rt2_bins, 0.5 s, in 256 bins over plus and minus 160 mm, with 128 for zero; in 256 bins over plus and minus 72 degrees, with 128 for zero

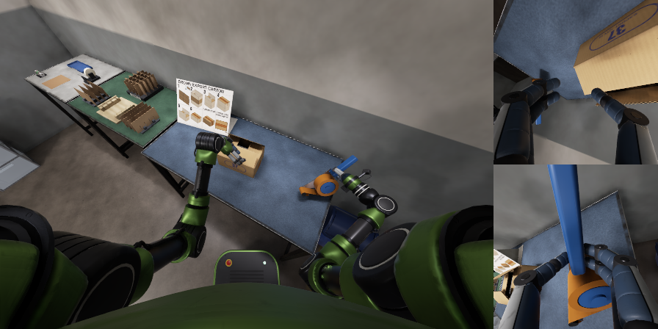R 508 -442 191, 80 4 -60, -38 -74 -55, 16, tips 0 -16 144, 12 17 147, -12 18 147. L 579 34 225, 5 -57 -82, 93 31 -17, 47, tips 0 33 146, 12 -31 146, -12 -31 147. Base. Head 0 57. Camera 104 -1 889, 54 0 -84, 0 -100 0

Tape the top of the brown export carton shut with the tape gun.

0 128 128 128 128 128 128 253 128 128 128 128 128 128 128 128 128 133 131 134 128 124 125 76 128 139 128 128 117 128 128 117 128 128 128 128 128 128
